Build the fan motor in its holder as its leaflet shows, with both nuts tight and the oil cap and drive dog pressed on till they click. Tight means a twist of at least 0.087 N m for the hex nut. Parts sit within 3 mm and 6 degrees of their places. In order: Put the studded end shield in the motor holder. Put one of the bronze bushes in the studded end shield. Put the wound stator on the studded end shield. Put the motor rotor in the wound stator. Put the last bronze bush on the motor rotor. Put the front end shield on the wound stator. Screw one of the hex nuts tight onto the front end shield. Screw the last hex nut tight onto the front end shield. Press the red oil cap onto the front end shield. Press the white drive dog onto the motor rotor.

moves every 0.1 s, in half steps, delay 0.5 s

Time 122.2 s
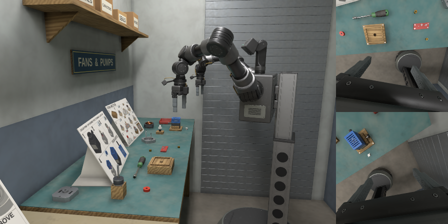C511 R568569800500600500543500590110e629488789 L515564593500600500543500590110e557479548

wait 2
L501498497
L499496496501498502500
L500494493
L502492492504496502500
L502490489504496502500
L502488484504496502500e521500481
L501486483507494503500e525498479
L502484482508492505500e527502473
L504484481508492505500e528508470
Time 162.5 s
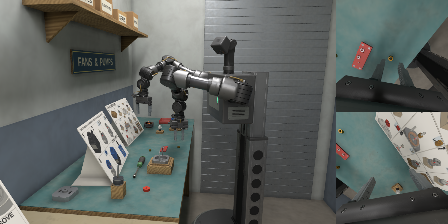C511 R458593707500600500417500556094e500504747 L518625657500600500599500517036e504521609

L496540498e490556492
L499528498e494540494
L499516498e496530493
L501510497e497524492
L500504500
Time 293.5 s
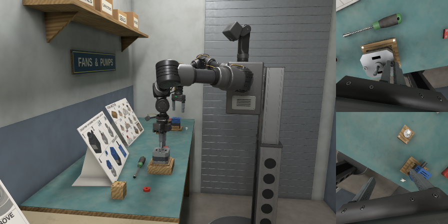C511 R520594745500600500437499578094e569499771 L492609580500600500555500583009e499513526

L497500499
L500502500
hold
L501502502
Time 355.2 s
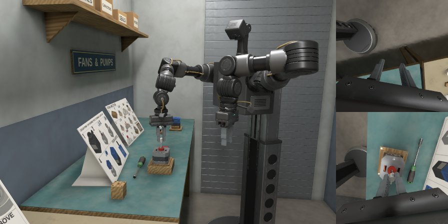C511 R491600570500600500404500473017e500510627 L557580497500600500442500419042e606498464

R497502499
R500504500
R502506499
hold
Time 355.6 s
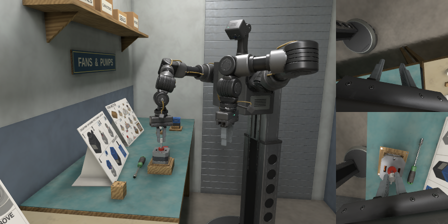C511 R491600570500600500404500473017e500510627 L557580497500600500442500419042e606498464

R500502500
hold
hold
R500502500
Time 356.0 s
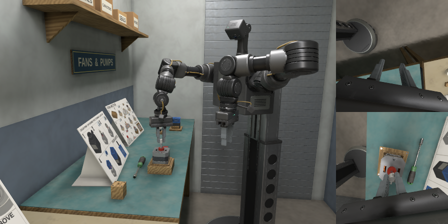C511 R491601570500600500404500473017e500511627 L557580497500600500442500419042e606498464

R500506500
R501512502
R501514502
R501514502
R500514500500498500500
hold
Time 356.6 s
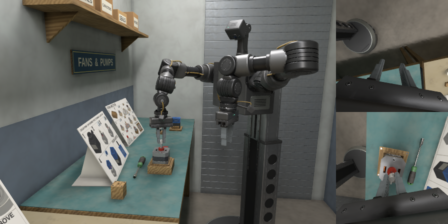C511 R491602570500600500404500473017e500511627 L557580497500600500442500419042e606498464

hold
R498508501
R498504501
hold
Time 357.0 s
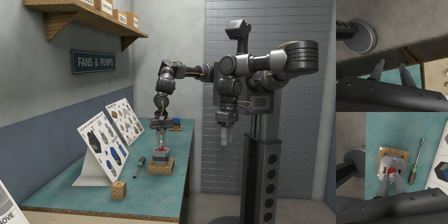C511 R491603570500600500404500473017e500512627 L557579497500600500442500419042e606498464

hold
R500502500
R500500500
hold
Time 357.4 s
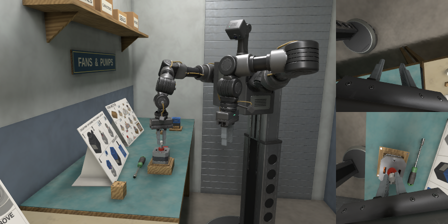C511 R491603570500600500404500472017e500512627 L557580497500600500442500419042e606498464

hold
R500498500
hold
hold
R500498500500500500517
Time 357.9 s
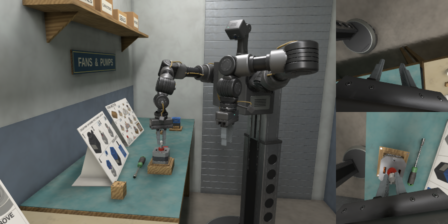C511 R491603570500600500404500472017e500512627 L556580497500600501442500419042e606498464

hold
hold
hold
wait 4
R499488503
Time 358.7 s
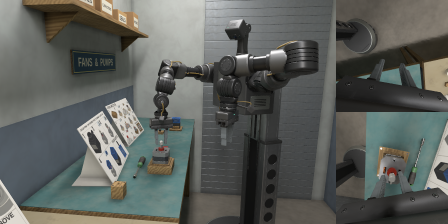C511 R491603570500600500404500472034e500512627 L557580497500600500442500419042e606498464

R499474506500500500508
R498454516e493460519
R496442531500500500525
R493434555e481436558
R491436578500500500516e477430577
R487446594e473442594
R487462604500500500506e471460602
